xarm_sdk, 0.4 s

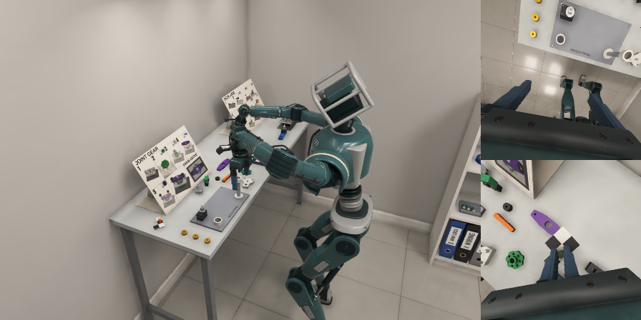R 659 -246 111, 24 27 -93, 76 -65 0, 12. L 375 277 266, 0 0 -100, 0 -100 0, 110. Base. Camera -125 1363 1096, 36 -77 -52, -91 -40 -3
right.set_servo_cartesian([658.6, -246.5, 111.4, 179.8, -21.3, 49.4])
right.set_gripper_position(90)
left.set_servo_cartesian([375.3, 276.6, 265.6, -179.9, -0.1, 0.1])
left.set_gripper_position(850)
base.move(0.0, 0.0, 0.0)

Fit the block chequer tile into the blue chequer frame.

right.set_servo_cartesian([659.4, -246.2, 110.7, 179.9, -21.2, 49.4])
right.set_gripper_position(0)
left.set_servo_cartesian([376.4, 276.7, 265.1, -180.0, -0.1, 0.1])
base.move(-30.8, 18.0, -2.3)
